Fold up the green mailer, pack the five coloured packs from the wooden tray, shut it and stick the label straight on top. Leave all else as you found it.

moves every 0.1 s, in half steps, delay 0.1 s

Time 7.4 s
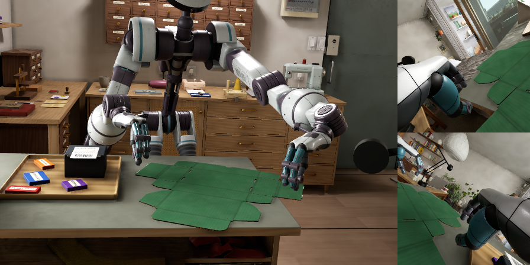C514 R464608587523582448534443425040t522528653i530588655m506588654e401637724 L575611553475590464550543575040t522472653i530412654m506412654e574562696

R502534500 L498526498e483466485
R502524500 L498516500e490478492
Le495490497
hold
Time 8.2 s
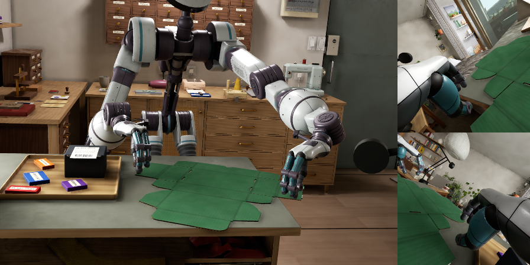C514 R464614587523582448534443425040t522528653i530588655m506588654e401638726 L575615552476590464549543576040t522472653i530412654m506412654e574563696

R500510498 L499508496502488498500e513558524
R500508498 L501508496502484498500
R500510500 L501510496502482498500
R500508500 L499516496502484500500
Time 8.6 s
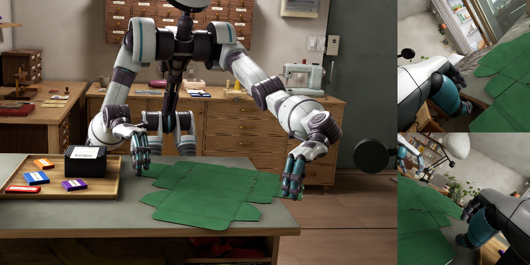C514 R464616586524582448534443425040t522528653i530588655m506588654e401638727 L575617552481591464542541581040t522473653i530412654m506412654e576573700

R500508500 L500516498500488500500
R500508498 L500518498500494500500
R500508500 L502518502
R504506507t500498500 L504508507
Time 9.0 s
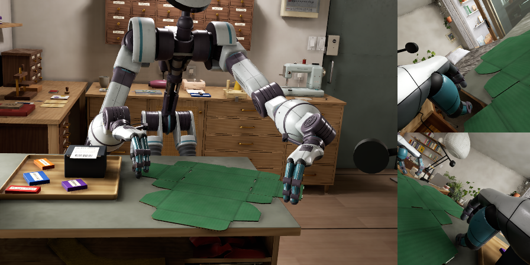C514 R464618586524582448534443425038t522529653i530588655m506588654e401639727 L576621551484592463537540584040t522473653i530412654m506412654e576577702

R505506515 L508506519
R508504517500498500500 L510500528
R505502513500496500500t500494501 L510498539
R502502508500492500500 L511500549502502500500
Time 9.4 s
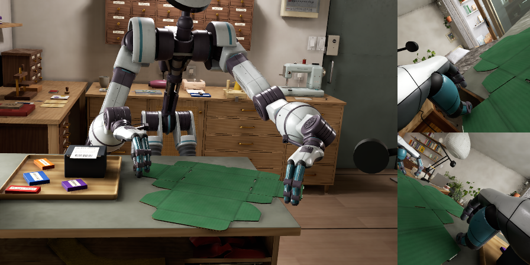C514 R465618589524582448534443425037t521531653i530588655m506588654e400639729 L577621556484592463537540584040t522472653i530412654m506412654e582585708

R499502506500490500500t500493501 L510502557
R499504506500488500500e471490498 L512502565502502500500
R500504510500486500500t500493501 L511502571502504500500
R501504514500486500500t500492501 L511500571504504499500e550536563
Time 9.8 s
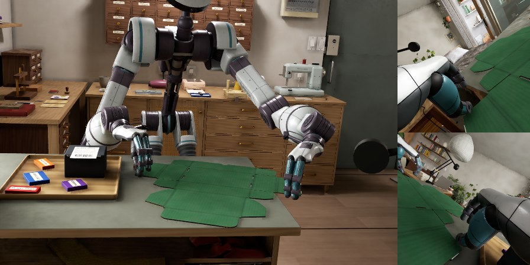C514 R465618590527582450540443428037t521530653i530588655m506588654e394637728 L579622568485592464538539584040t522472653i530412654m506412654e591596721

R501504516502488500500 L507502572
R500506518502490500500t500492501 L505502572502502502500
R500506520500490500500t500492501 L502504575502504502500
R499504523500488500500 L502502575
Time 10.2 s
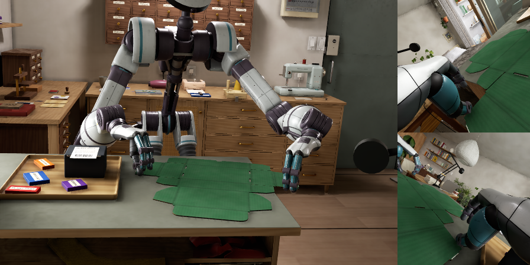C514 R465618594531582452545443431038t521530653i530588655m506588654e388635729 L581622583485593466539537584040t522472653i530412654m506412654e600603734

R499504525502488498500t500491501 L500502576504502501500
R498504527502490498500 L498500576504502501500
R498506529500492500500t501492501 L496500577
R497506533500492500500 L496502575502504502500
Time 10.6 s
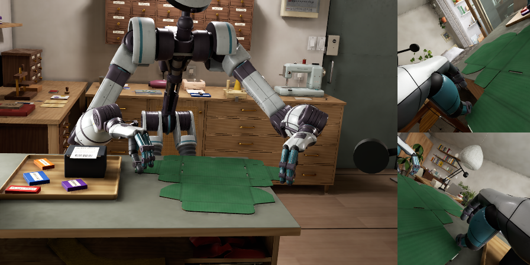C514 R465618599535582455550443435039t521528653i530588655m506588654e382633731 L580622599485593467541536584040t522472653i530412654m506412654e607609748

R498506537502492500500 L494504575
R497506542502492500500t501492501 L493502573502502500500
R497506544500492500500 L493500571502502500500
R498506547500494500500e481502535 L494500569
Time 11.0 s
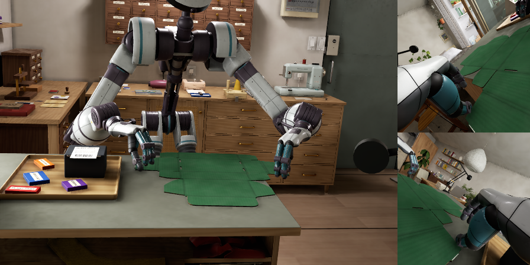C514 R464617607537582457553443438040t521528653i530588655m506588654e376632736 L579622615485594468542535584040t522472653i530412654m506412654e612612762

R498506549502494500500e483504536 L494502569502502502500
R498506549 L494502567
R496506546502496500500 L493500561
R496506540t502492501 L492500549
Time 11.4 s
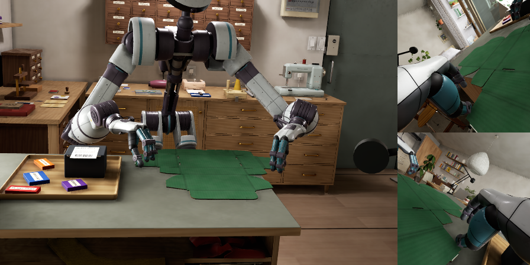C514 R464617616539582458555443439040t521527653i530588655m506588654e372633743 L578622629485594469542535584040t522472653i530412654m506412654e617613774

R496506529500498500500 L493500534
R499506516 L497500517502502500500
Rt501493501
hold
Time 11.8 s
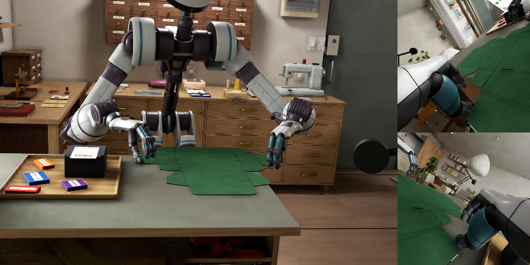C514 R463617622539582458556443440041t522527653i530588655m506588654e371632747 L577622635484594469543535583040t522472653i530412654m506412654e618613778

Rt501494501
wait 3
L502502500
Rt500494500
hold
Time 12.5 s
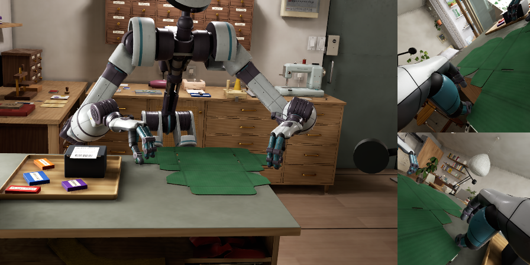C514 R463617622539582458556443440041t522527654i530588655m506588654e370632747 L577622635484594470543534583040t522472653i530412654m506412654e618613778

hold
R500488498 L500490502495500503500
R498468498500498500500t500495501 L501478504487500507500
R493456514494490501500t500499500 L504464507478500511500
R485460534488480503500t500504500e442462504 L505456513472502514500
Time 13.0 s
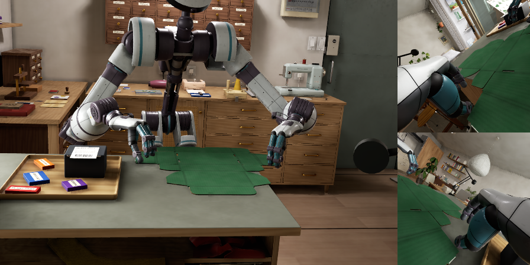C514 R463613621539582459557443441046t522522654i530588655m506588654e368630744 L577619635481591464542540581040t522472653i530412654m506412654e618615782

R478476550484472501500t500505500e423452525 L508458527472508512500
R474492559484468501500t500504500e419446534 L509466541473516508500
R474500561484466503500e426448538 L512480555476524501500
R474502561484466503500e443460539 L511494563481532496500
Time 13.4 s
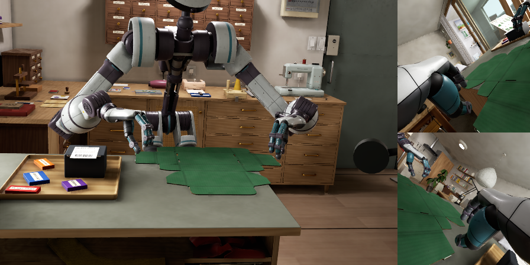C514 R458609632546578458568439459041t522527654i530588655m506588654e353620751 L578610641472581449544558568040t522472653i530412654m506412654e619615793

R474502559484466501500e461474539 L512500567484534493500
R472504559486466501500e478488540 L508502568484536493500
R472502559486466503500e490498537 L506502568484536493500
R472504559484466503500e497502531 L506504566486536493500
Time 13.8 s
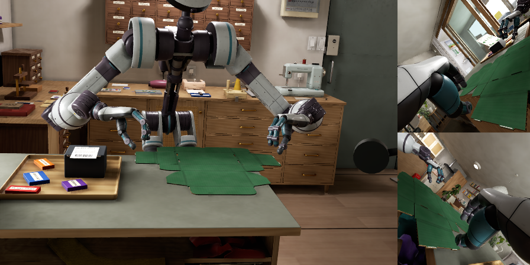C514 R453609644554574460576437484041t522527654i530588655m506588654e347617759 L580610654464576446561563548040t522472653i530412654m506412654e620616802

R474502553486468503500 L506504568486536493500
R477500546488472503500 L508502566486534493500
R485502534492478502500 L509502561488532492500
R491502524494486501500 L507500552490530494500
